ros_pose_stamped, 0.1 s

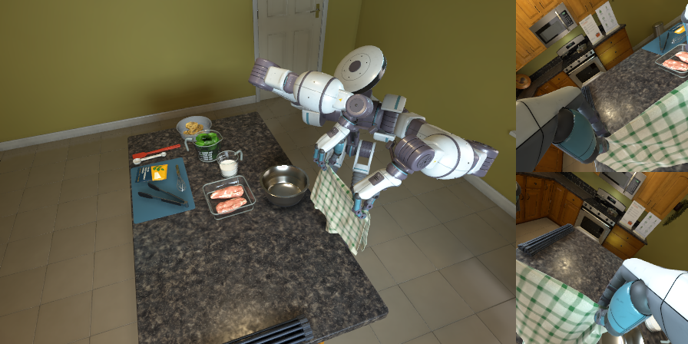R 654 35 342, -1 1 -100, 71 -71 -1, 0, tips 22 48 152, 25 69 154, 4 62 153. L 827 209 341, 0 0 -100, -71 71 0, 0, tips 20 -48 152, 31 -63 155, 4 -61 154. Camera 1637 253 1156, -67 -36 -65, -45 89 -3
right_pose: {position: {x: 0.6538, y: 0.0347, z: 0.3420}, orientation: {x: -0.924, y: -0.382, z: 0.002, w: 0.006}}
right_gripper: {position: 0.0000}
right_thumb: {thumb_x: 0.0218, thumb_y: 0.0481, thumb_z: 0.1521}
right_index: {index_x: 0.0251, index_y: 0.0685, index_z: 0.1535}
right_middle: {middle_x: 0.0038, middle_y: 0.0617, middle_z: 0.1535}
left_pose: {position: {x: 0.8274, y: 0.2094, z: 0.3413}, orientation: {x: 0.383, y: -0.924, z: -0.002, w: 0.000}}
left_gripper: {position: 0.0000}
left_thumb: {thumb_x: 0.0203, thumb_y: -0.0483, thumb_z: 0.1523}
left_index: {index_x: 0.0311, index_y: -0.0630, index_z: 0.1551}
left_middle: {middle_x: 0.0045, middle_y: -0.0609, middle_z: 0.1540}

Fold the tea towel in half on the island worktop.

right_pose: {position: {x: 0.6892, y: -0.0070, z: 0.3440}, orientation: {x: -0.924, y: -0.381, z: 0.000, w: 0.004}}
right_gripper: {position: 0.0004}
right_thumb: {thumb_x: 0.0262, thumb_y: 0.0813, thumb_z: 0.1364}
right_index: {index_x: 0.0285, index_y: 0.0468, index_z: 0.1437}
right_middle: {middle_x: 0.0065, middle_y: 0.0510, middle_z: 0.1474}
left_pose: {position: {x: 0.8624, y: 0.1686, z: 0.3433}, orientation: {x: 0.384, y: -0.923, z: -0.002, w: -0.004}}
left_thumb: {thumb_x: 0.0264, thumb_y: -0.0829, thumb_z: 0.1364}
left_index: {index_x: 0.0276, index_y: -0.0359, index_z: 0.1419}
left_middle: {middle_x: 0.0069, middle_y: -0.0488, middle_z: 0.1472}
